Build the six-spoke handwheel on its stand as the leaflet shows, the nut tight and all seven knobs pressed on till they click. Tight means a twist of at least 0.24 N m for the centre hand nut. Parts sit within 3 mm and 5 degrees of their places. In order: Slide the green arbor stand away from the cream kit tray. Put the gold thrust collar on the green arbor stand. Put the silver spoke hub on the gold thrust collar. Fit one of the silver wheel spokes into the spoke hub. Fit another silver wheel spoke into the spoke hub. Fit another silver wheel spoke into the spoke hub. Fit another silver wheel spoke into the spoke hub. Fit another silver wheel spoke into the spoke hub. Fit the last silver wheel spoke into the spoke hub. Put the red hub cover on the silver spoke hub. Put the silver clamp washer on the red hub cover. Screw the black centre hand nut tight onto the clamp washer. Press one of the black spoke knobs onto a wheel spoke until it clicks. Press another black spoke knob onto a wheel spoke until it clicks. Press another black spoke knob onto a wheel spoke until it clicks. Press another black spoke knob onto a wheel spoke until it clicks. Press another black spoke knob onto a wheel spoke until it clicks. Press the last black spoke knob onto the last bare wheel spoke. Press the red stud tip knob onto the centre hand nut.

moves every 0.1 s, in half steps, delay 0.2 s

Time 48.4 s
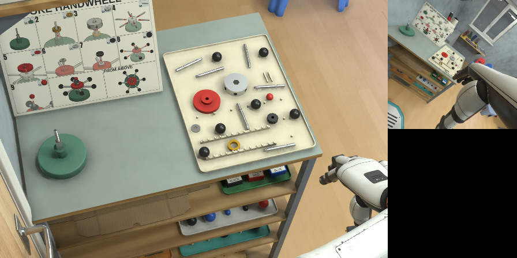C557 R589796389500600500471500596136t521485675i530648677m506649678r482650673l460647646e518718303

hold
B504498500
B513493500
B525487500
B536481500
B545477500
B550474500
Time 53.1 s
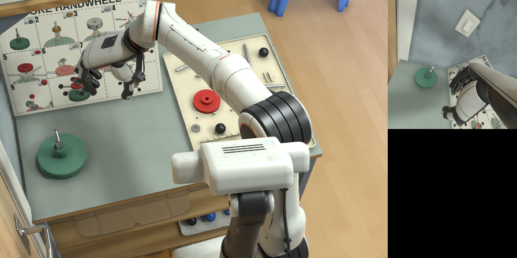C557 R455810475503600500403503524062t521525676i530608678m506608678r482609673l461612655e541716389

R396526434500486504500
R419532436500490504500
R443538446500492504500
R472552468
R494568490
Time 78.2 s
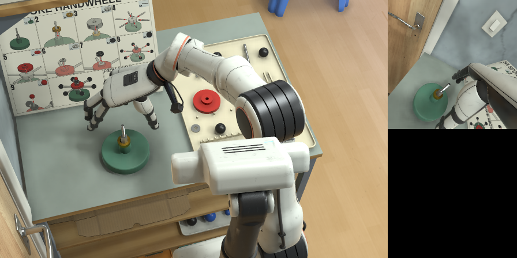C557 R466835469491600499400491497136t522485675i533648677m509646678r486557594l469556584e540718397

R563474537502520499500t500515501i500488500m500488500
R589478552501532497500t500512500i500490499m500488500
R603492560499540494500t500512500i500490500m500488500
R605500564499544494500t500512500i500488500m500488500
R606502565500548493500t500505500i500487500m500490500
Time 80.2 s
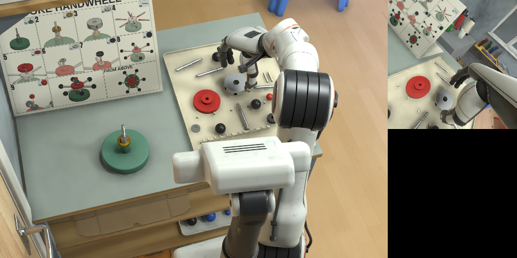C557 R543843517500600500448500585083t522515677i533619678m509619678r486557594l470556584e555721407

hold
hold
hold
R499498498
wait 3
R496522498
R495546499
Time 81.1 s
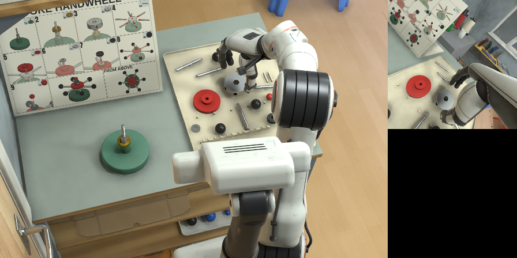C557 R543844517500600500448500585083t522515677i533619678m509619678r486557594l470556584e555721407

R497546499
R500526500
R502510499
R501502497
hold
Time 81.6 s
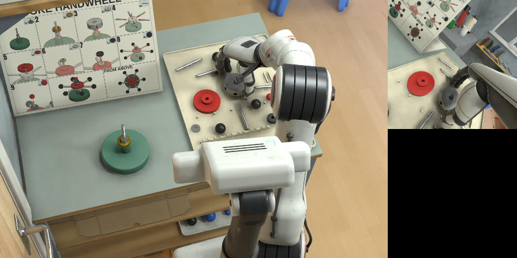C557 R542852517500600500448500585083t522514677i533619678m509619678r486557594l470556584e556723412

hold
Rt500505500i501495500m500495500
hold
Ri500495500m500495500
Rt500504500i500495500m500495500
Ri500495500m500495500
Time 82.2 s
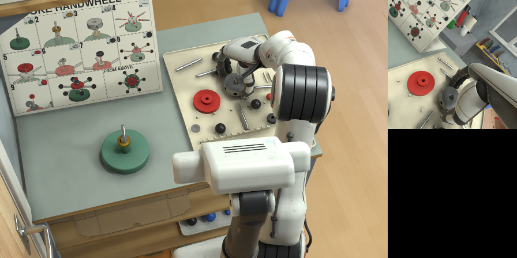C557 R542853517500600500448500585076t522518677i534615678m509615678r486557594l470556584e556723412

Rt499504500i500495500m500495500
Rt500499500i500495500m500495500
Rt500498500i500495500m500495500
Ri500495500m500495500
Ri500495500m500495500
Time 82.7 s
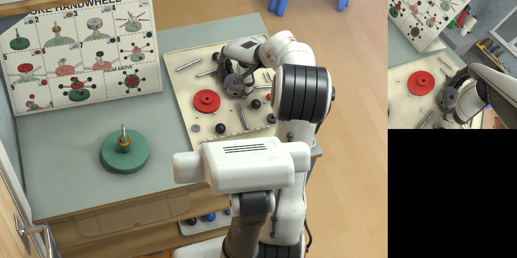C557 R542853517500600500448500585066t521521677i534607678m509608678r486557594l470556584e556723412

Rt500505500i500499500m500499500
Rt500513498i499497499m500497498r500500497l500500497
Rt501520497i499494498m500494497r500500496l501500496
Rt501520497i499492498m500492497r500500496
Ri499489499m500489498r500500496l501501496
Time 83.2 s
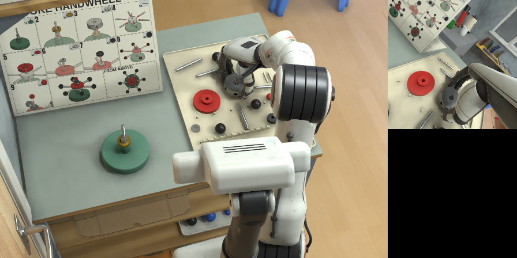C557 R542853517500600500448500585062t521520677i534603678m509604678r486557593l470556584e556723412

R501490497i499489499r500500496
R501474497t501518498r500501496l501501497
R501460497t501519498r500501496l500501497
R501452497
R502460499i498491498r499501496l500501497
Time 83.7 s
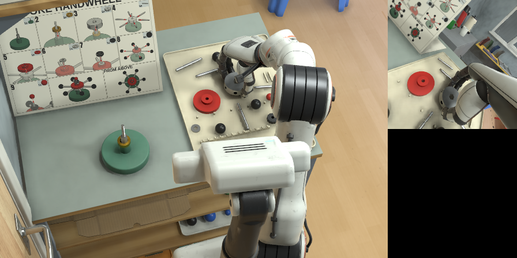C557 R542851517500600500448500585059t522522676i534602678m509603678r486557586l470557578e555722411

R500478500
Rr499501497l500501498
hold
R501498497r500502499l500501499
R487486487500494500500
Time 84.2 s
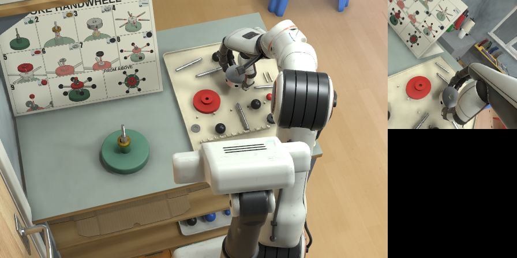C557 R542843517500600500448500585059t522522677i534602678m509603678r486558581l469558574e555721407

R463464468500484500500
R437448451502470499500r500502499
R420446438501456497500
R410450430499446498500
R408452426497440499500
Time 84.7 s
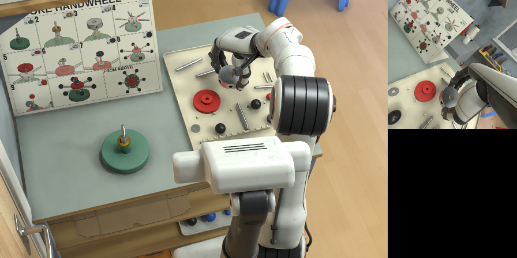C557 R535837511501600501438500578059t522522677i534602678m509603678r486560580l469559573e553718401

R408452426497438499500
R405450426497434499500
R405452426496434500500
R406454427496432500500
R405458428494432501500
